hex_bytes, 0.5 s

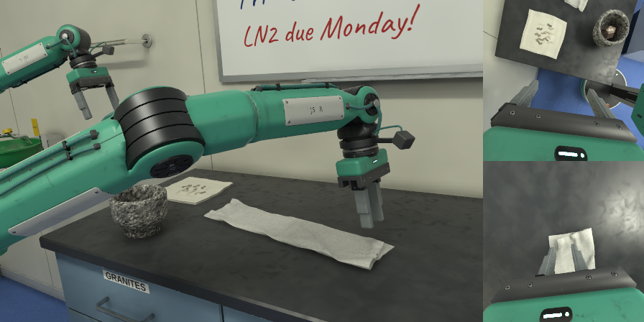R 220 310 685, 13 98 -14, -69 -2 -72, 32. L -398 122 1104, 28 95 -14, -45 0 -89, 100. Camera 1228, -2 26 97, 100 8 0

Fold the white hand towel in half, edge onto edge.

8047B5A387FF82D804B68800800800800800800172
